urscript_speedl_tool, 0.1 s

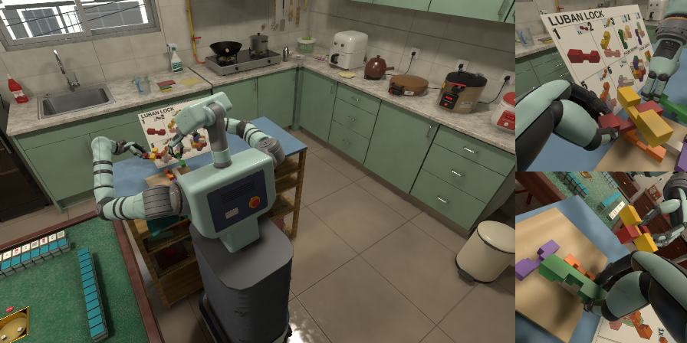R -419 823 1181, 5 100 1, -86 5 -50, 15, tips 12 24 104, 19 52 106, 2 52 105. L -558 773 1113, 65 76 5, 9 -1 -100, 16, tips 14 -24 104, 20 -51 105, 4 -52 105. Base. Camera 927, -1 62 78, 100 1 0

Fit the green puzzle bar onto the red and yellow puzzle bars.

speedl(in_tool([0.100, 0.064, -0.179, 0.15, -0.94, 0.29]), a=5) # right
rq_move(254) # right
set_thumb([0.000, 0.000, 0.000]) # right
set_index([0.000, 0.000, 0.000]) # right
set_middle([0.000, 0.000, 0.000]) # right
speedl(in_tool([0.000, 0.000, 0.000, 0.00, 0.00, 0.00]), a=5) # left
rq_move(252) # left
set_thumb([0.000, 0.000, 0.000]) # left
set_index([0.000, 0.000, 0.000]) # left
set_middle([0.000, 0.000, 0.000]) # left
set_base([0.000, 0.000, 0.00])
